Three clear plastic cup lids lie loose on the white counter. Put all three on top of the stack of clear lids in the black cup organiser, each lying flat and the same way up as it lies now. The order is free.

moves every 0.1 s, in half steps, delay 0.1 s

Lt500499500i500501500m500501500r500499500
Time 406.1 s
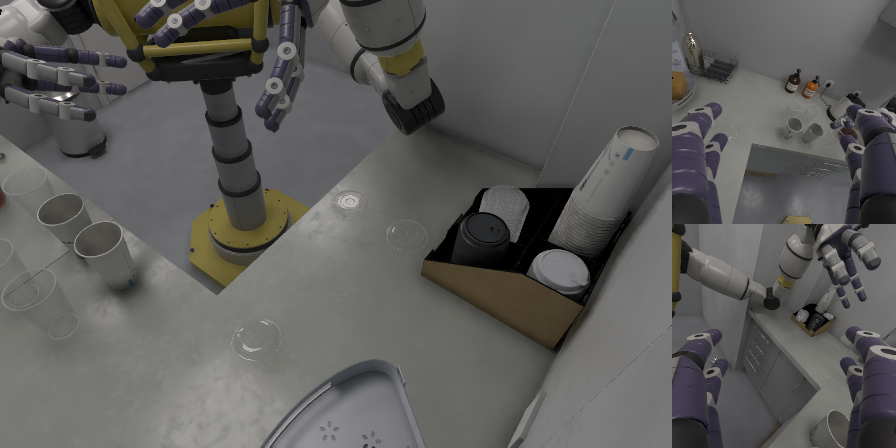C549 R387625446596527508518463409202t529383735i529616735m471616735r471384735e225674487 L455595409438547438422468554202t529617735i529383734m471383734r471617734e547664484

L496494478498498502500t500488500i500512500m500512500r500488500
L489486447493494507500i500512500m500512500
L482482418490490512500t500489500i500511500m500511500r500489500
L477480402488486512500t500494500i500511500m500511500r500489500
L478478396484484515500t500495500i500511500m500511500r500489500
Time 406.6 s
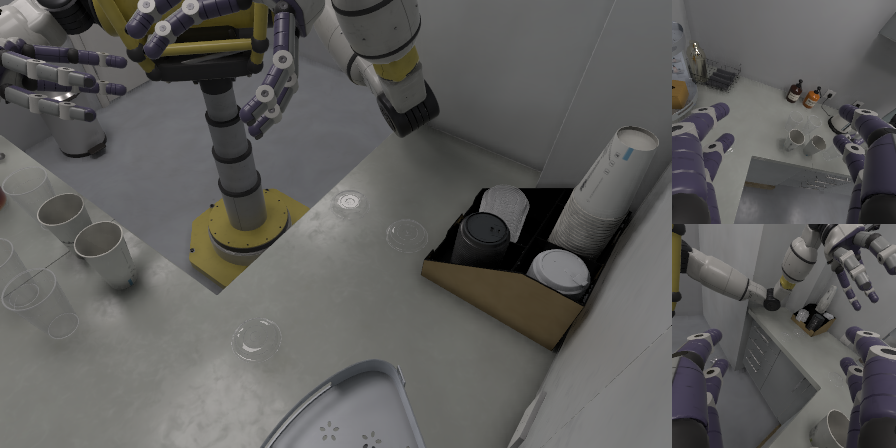C549 R387625446596527508518463409202t529383735i529616735m471616735r471384735e225674487 L452592397438541433421466552182t529604735i529397735m471397735r471604735e544665482

L479478398482482515500t500495500i500511500m500511500r500489500
L484484403482482513500t500493500i500511500m500511500r500489500
L481484402480480514500t500492500i500511500m500511500r500489500
L481486398480478514500t500492500i500511500m500511500r500489500
L481490400478478514500t500492500i500511500m500511500r500489500
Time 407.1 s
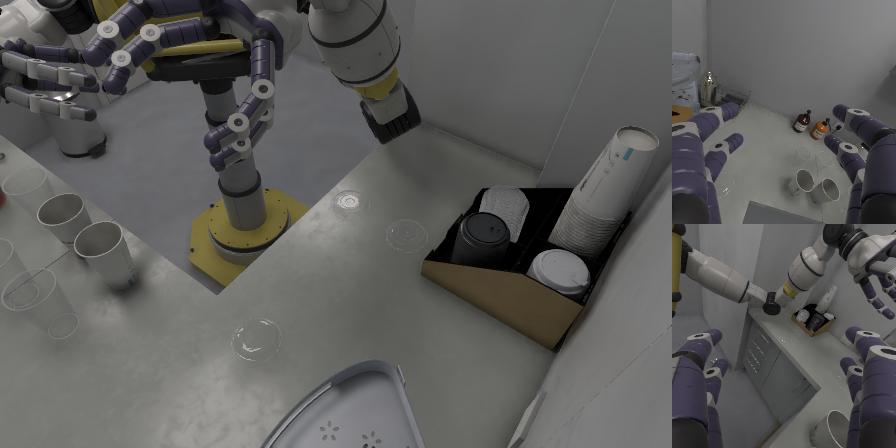C549 R387625446596527508518463409202t529383735i529616735m471616735r471384735e225674487 L447586369444527421419463545153t529593735i529414735m471414735r471586735e533667478

L483494397478476514500t500492500i500512500m500512500r500488500e454536494
L484498393476476514500t500491500i500512500m500512500r500488500
L484502393474474513500t500491500i500512500m500512500r500488500
L484510395473470511500t500490500i500505500m500505500r500495500
L487518397473468509500t500490500i500505500m500505500r500495500e422546495
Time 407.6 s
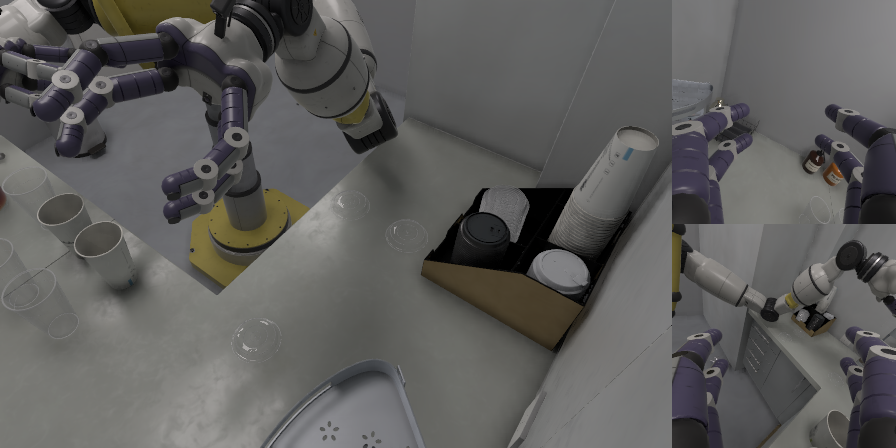C549 R387625446596527508518463409202t529383735i529616735m471616735r471384735e225673487 L444584340459508409415461535122t529579735i529432735m471432735r471569735e520672475

L490526402473466507500t500490500i500503500m500503500r500497500e418548498
L495536412475464506500t500491500e409554503
L497546423474464504500t500497499i500508499m500508499r500493499e398560507
L500558437476462500500t500488498i500522497m500522497r500478497e393562512
L504570449479462497500t500494499i500508499m500508499r500492499
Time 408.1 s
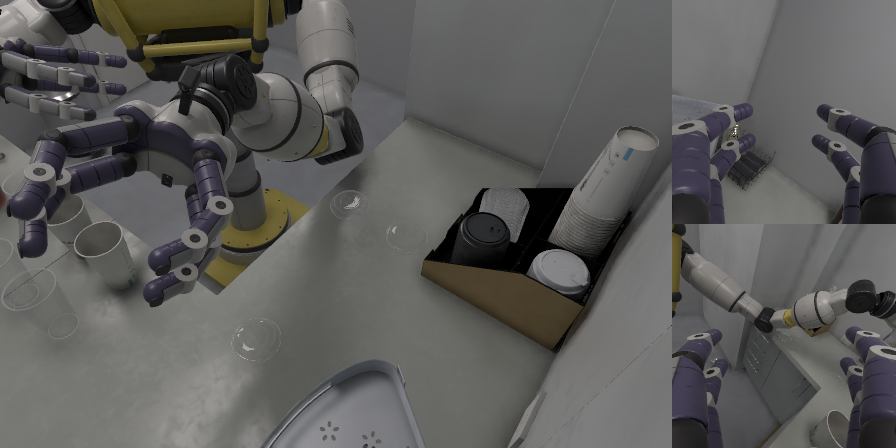C549 R387625446596527508518463409202t529383735i529616735m471616735r471384735e225674487 L444591316485488402409463518103t529567734i529438734m471438734r471562734e500681474

L508582466483462495500t500499501i500493501m500493501r500506501
L513596482487462494500t500505501e400570533
L518606501493464493500e419570536
L521610515498466490500e440568539
L523604529503470491500e460566539
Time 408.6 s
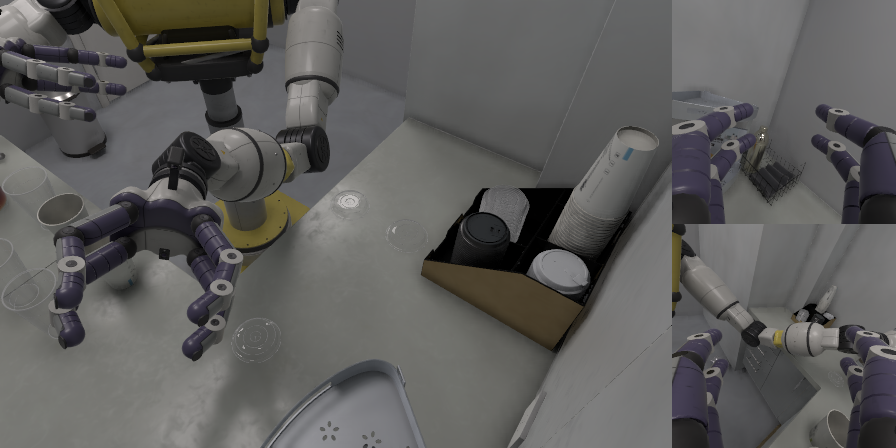C549 R387625446596527508518463409202t529383735i529616735m471616735r471384735e225673487 L449614310512479403405470494103t529565734i529436735m471436735r471564735e479696480

L523602539507474493500e474564539
L524596545513480492500e486560539
L523594551517484493500e493558540
L523588555519486493500e496556539
L522588557523488494500e498552537
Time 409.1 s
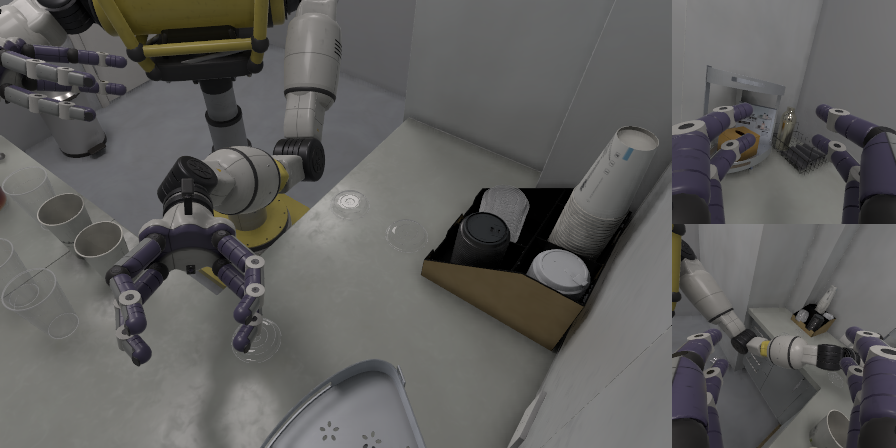C549 R387625446596527508518463409202t529383735i529616735m471616735r471384735e225674487 L455639322527486405405480476104t529565734i529435735m471435735r471564735e475713490

L520584559526490496500e498546535
L521578561528492497500e495538533
L517576566532494499500e493534530
L516576568536496500500e490526524
L514572569541498501500e487518518
